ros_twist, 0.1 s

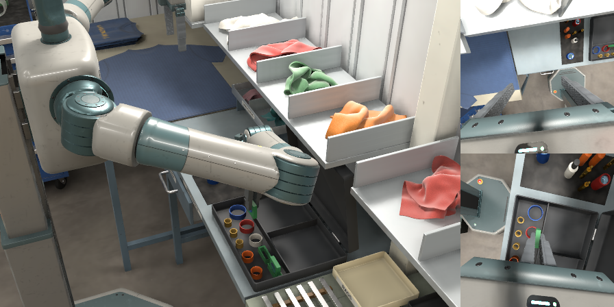R 496 -99 97, -1 17 -98, 100 5 0, 11. L 439 407 417, 0 0 -100, 0 -100 0, 128. Base. Camera 7 -1286 1191, 28 77 -58, 94 -35 -2

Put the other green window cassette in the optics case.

right_twist: {linear: {x: -0.021, y: -0.210, z: 0.002}, angular: {x: 0.06, y: -0.01, z: -0.07}}
right_gripper: {position: 0.008}
left_twist: {linear: {x: 0.000, y: 0.000, z: 0.000}, angular: {x: 0.00, y: 0.00, z: 0.00}}
left_gripper: {position: 0.128}
cmd_vel: {linear: {x: 0.000, y: 0.000}, angular: {z: 0.00}}
